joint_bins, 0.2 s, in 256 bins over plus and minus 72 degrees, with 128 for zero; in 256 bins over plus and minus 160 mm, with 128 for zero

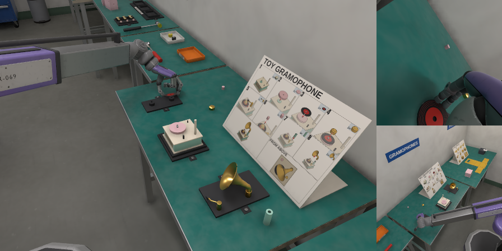R joints -37 75 309 -48 -73 65, 755 365 18, -5 -36 -93, 94 -34 8, 50, tips 15 16 122, 23 80 123, 6 82 123, -8 31 76, -18 32 68. Torso joints 712. Base. Camera 375 -658 692, 33 71 -62, 91 -42 -1

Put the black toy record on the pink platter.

128 128 129 128 128 128 154 127 115 130 129 136 128 128 134 128 128 129 131 128 129 131 128 128 128 128
